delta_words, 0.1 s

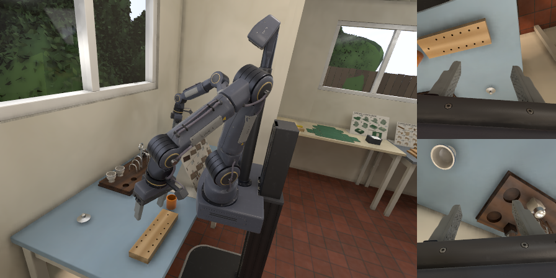R -183 523 1424, -13 99 -4, 30 0 -95, 72. L -129 456 521, -20 97 16, -62 0 -78, 71. Base. Camera 721, 4 37 93, 99 -11 0

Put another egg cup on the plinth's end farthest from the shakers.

R right 16 down 15 away 45 cw 7 L right 0 B500500500
